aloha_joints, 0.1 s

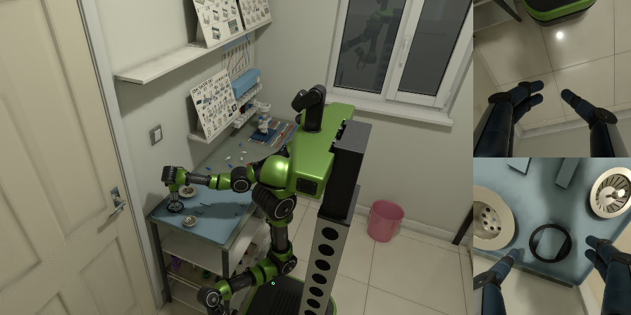R joints -28 48 54 -40 -98 -100, 691 18 849, -1 0 -100, -51 86 0, 102, tips 0 -60 146, 12 59 147, -12 59 147. L joints 58 -17 114 -40 -103 -86, 160 479 675, 0 0 -100, -94 35 0, 26, tips 0 22 146, 12 -21 146, -12 -21 146. Torso joints 518. Base. Camera -165 1012 1980, 37 -74 -56, -90 -44 0
[1.012, -0.289, 1.996, -0.706, -1.804, -1.502, 0.21, 0.000, 0.022, 0.146, 0.012, -0.021, 0.146, -0.012, -0.021, 0.146, -0.481, 0.844, 0.938, -0.703, -1.707, -1.753, 0.81, 0.000, -0.060, 0.146, 0.012, 0.059, 0.147, -0.012, 0.059, 0.147, 0.518, 0.000, 0.000, 0.000]

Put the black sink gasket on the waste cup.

[1.012, -0.290, 1.997, -0.706, -1.804, -1.503, 0.21, 0.000, 0.022, 0.146, 0.012, -0.021, 0.146, -0.012, -0.021, 0.146, -0.470, 0.881, 0.859, -0.700, -1.662, -1.718, 0.82, 0.000, -0.061, 0.146, 0.012, 0.060, 0.147, -0.012, 0.060, 0.147, 0.518, 0.000, 0.000, 0.000]
